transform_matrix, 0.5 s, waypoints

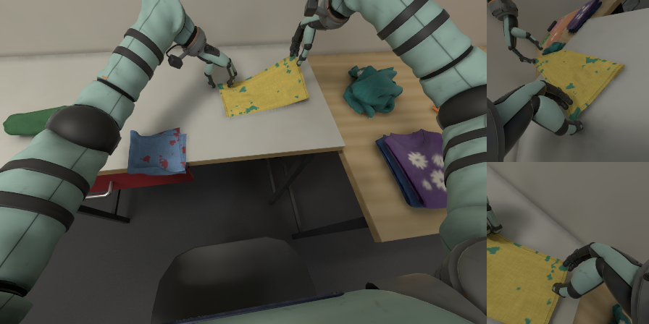R 638 -229 937, -14 17 -98, 99 0 -14, 35, tips 13 15 104, 18 63 105, 4 63 105. L 639 -19 863, 0 -2 -100, -4 100 -2, 34, tips 12 -16 105, 18 -63 106, 4 -63 106. Base. Head -8 50. Camera 193 -12 1244, 43 -9 -90, -13 -99 3
right matrix: 0.024 0.990 -0.137 0.638 0.985 0.000 0.173 -0.229 0.172 -0.140 -0.975 0.937; gripper: 0.035; thumb: 0.013 0.015 0.104; index: 0.018 0.063 0.105; middle: 0.004 0.063 0.105
left matrix: -0.999 -0.041 0.001 0.639 -0.041 0.999 -0.016 -0.019 0.000 -0.016 -1.000 0.863; gripper: 0.034; thumb: 0.012 -0.016 0.105; index: 0.018 -0.063 0.106; middle: 0.004 -0.063 0.106
base: 0.000 0.000 0.000
head: -0.139 0.872

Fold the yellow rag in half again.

right matrix: 0.024 0.990 -0.137 0.638 0.985 0.000 0.173 -0.229 0.171 -0.139 -0.975 0.937; thumb: 0.013 0.016 0.104; index: 0.018 0.062 0.105
left matrix: -0.999 -0.041 0.001 0.639 -0.041 0.999 -0.016 -0.019 0.000 -0.016 -1.000 0.857; thumb: 0.012 -0.017 0.105; index: 0.018 -0.062 0.106; middle: 0.004 -0.063 0.104
